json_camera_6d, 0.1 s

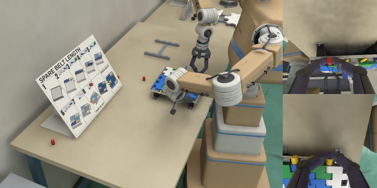R 295 -113 1628, 0 80 60, 91 25 -33, 0, tips 0 -8 146, 0 4 147. L 195 24 1450, 29 16 94, -91 -25 33, 7, tips 0 12 145, 0 -11 146. Base. Camera 1830, 0 -79 -61
{"right": {"position": [0.295, -0.113, 1.628], "rotation": [0.412, -0.545, 0.730, 0.911, 0.250, -0.327], "gripper": 0.000, "thumb": [0.000, -0.008, 0.146], "index": [0.000, 0.004, 0.147]}, "left": {"position": [0.195, 0.024, 1.450], "rotation": [-0.292, 0.954, -0.072, -0.910, -0.254, 0.328], "gripper": 0.007, "thumb": [0.000, 0.012, 0.145], "index": [0.000, -0.011, 0.146]}, "base": [0.000, 0.000, 0.000]}

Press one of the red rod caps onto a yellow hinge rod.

{"right": {"position": [0.295, -0.112, 1.627], "rotation": [0.412, -0.544, 0.731, 0.911, 0.250, -0.327], "gripper": 0.000, "thumb": [0.000, -0.001, 0.143], "index": [0.000, -0.006, 0.142]}, "left": {"position": [0.195, 0.022, 1.453], "rotation": [-0.292, 0.954, -0.070, -0.910, -0.254, 0.328], "gripper": 0.000, "thumb": [0.000, -0.004, 0.138], "index": [0.000, 0.012, 0.135]}, "base": [0.000, 0.000, 0.000]}
